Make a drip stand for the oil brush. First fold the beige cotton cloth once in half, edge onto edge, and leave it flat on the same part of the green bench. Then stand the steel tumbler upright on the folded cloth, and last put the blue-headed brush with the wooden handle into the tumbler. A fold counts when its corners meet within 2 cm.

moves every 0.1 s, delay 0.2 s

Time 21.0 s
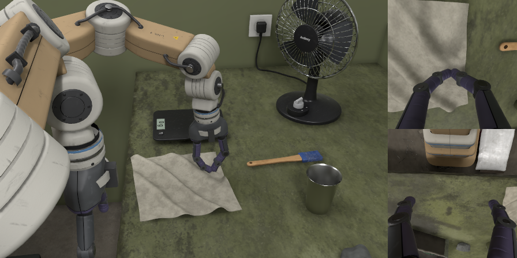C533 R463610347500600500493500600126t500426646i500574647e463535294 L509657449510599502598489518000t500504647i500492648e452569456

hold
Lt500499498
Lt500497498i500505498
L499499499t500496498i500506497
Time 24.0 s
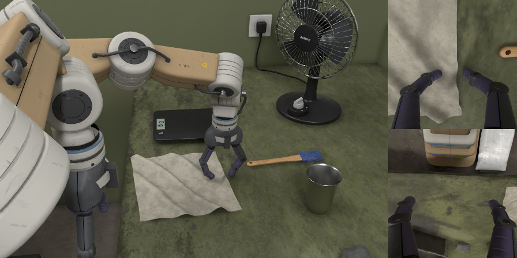C533 R463610347500600500493500600126t500426646i500574647e463535294 L515664451499600500598501518035t500526646i500474647e466579433

Lt500495500i500505500
hold
Lt500495500i500505500
Lt500495500i500505500
Lt500495500i500505500
Lt500494500i500505500
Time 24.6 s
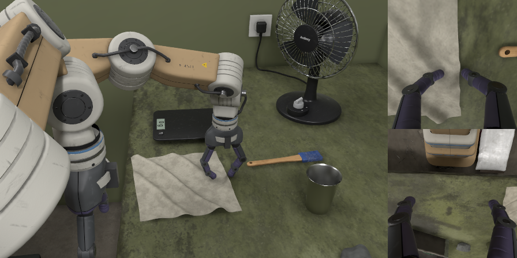C533 R464610347500600500493500600126t500426646i500574647e463535294 L516664451499600500598501518028t500524646i500479646e466579433

Lt500494500i500505500
Lt500494499i500505500
Lt500493499i500505500
Lt500494499i500505500
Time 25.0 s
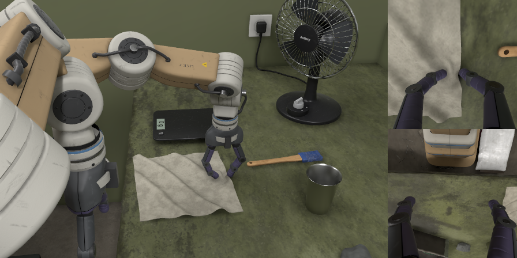C533 R464610347500600500493500600126t500426646i500574647e463535294 L516664451499600500598501518019t500520647i500484647e466579433

Lt500495500i500505500
Lt500495500i500504500
L496500499500500500500t500495500i500504500
Lt500495500i500505500
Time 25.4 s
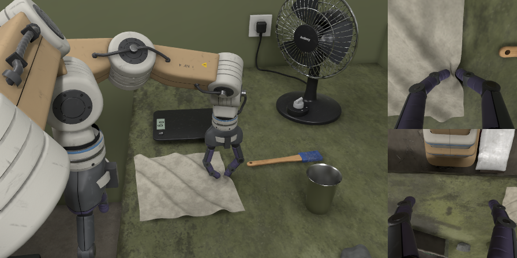C533 R463610347500600500493500600126t500426646i500574647e463535294 L516664451499600500598501518007t500514646i500490646e466579433

Lt500495500
Lt500494500i500505500
Lt500493499i500501499
Lt500493499i500501499
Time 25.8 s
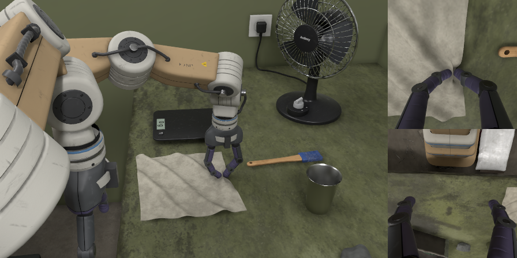C533 R463610347500600500493500600126t500426646i500574647e463535294 L516664451499600500598501518002t500510647i500492647e466578434

Lt500495497i500507497
Lt500493496i500512495
hold
Li500512496
hold
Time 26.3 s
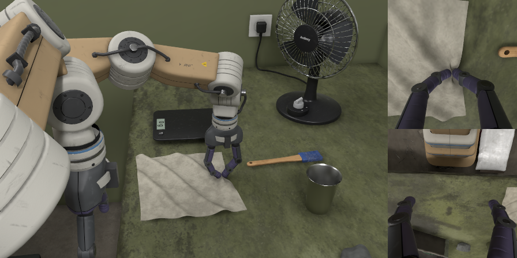C533 R463610347500600500493500600126t500426646i500574647e463535294 L515664451499600500598501518000t500508646i500492647e466579434

hold
L492495498500500499500
L488488498501500497500e483481537
L485481497502500493500
L483479495502500490500
L489485496501500492500
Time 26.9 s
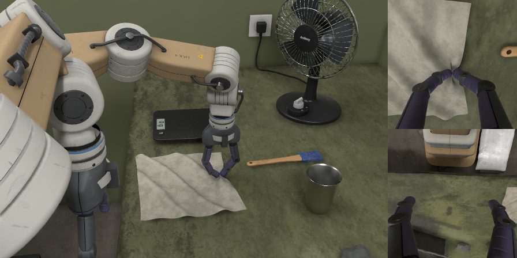C533 R464610347500600500493500600126t500426646i500574647e463535294 L513662451502600501598498518000t500509647i500492647e458572448

L495494497
hold
hold
hold
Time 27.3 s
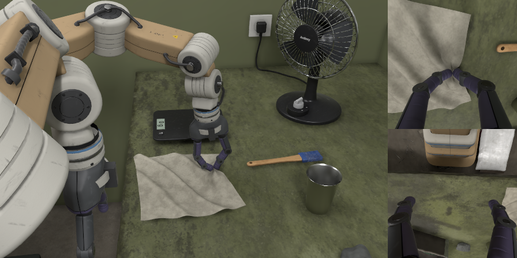C533 R463610347500600500493500600126t500426646i500574647e463535294 L510657451511599503598489519000t500509647i500492647e452570456

hold
hold
L498498499
L493496498500500494500
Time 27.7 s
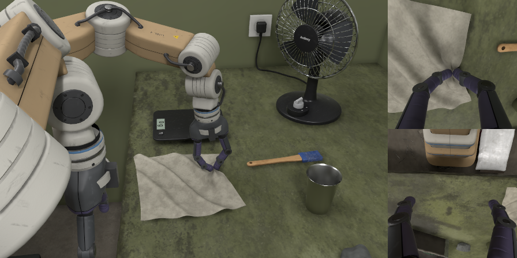C533 R463610347500600500493500600126t500426646i500574647e463535294 L510657451511599502598489518000t500509647i500492647e452570456

L486493498501500488500
L481491497502500483500
L481491496501500481500
L480492495501500481500
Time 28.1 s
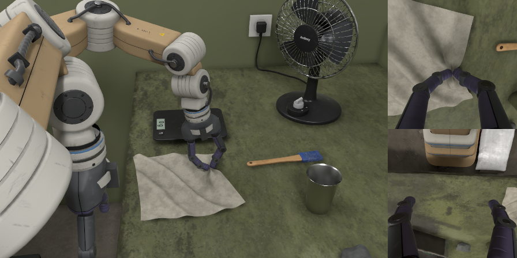C533 R463610347500600500493500600126t500426646i500574647e463535294 L505656450525597504595475518000t500509647i500492647e441570466

L480492495501500481500
L479492495501500481500
L479494495501500481500
L479496495501500481500
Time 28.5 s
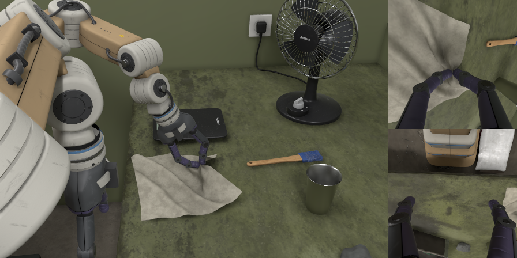C533 R464610347500600500493500600126t500426646i500574647e463535294 L498652449551586506584449518000t500509647i500493647e422574476

L479497494501499481500
L480498495501499482500
L482498495501499484500
L482498496501499485500
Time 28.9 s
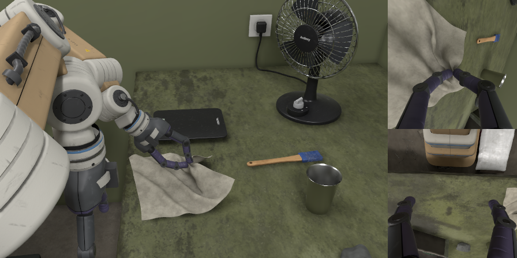C533 R463610347500600500493500600126t500426646i500574647e463535294 L490651447571570508568429518000t500509647i500493647e404578480

L479499497501500486500
L477500498502500488500
L473503497501499491500
L468505496e502518497
